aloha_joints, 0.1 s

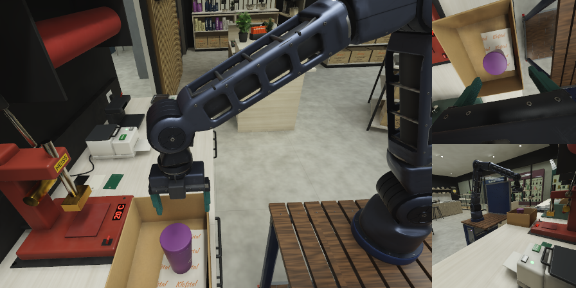R joints -82 17 20 101 -6 63 102, 46 569 1151, 0 0 -100, 4 -100 0, 101. Camera -317 486 1586, 82 0 -57, -2 -100 -3
[-1.430, 0.288, 0.344, 1.762, -0.109, 1.105, 1.773, 0.92]

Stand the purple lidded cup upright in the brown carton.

[-1.429, 0.283, 0.345, 1.764, -0.106, 1.113, 1.771, 0.92]
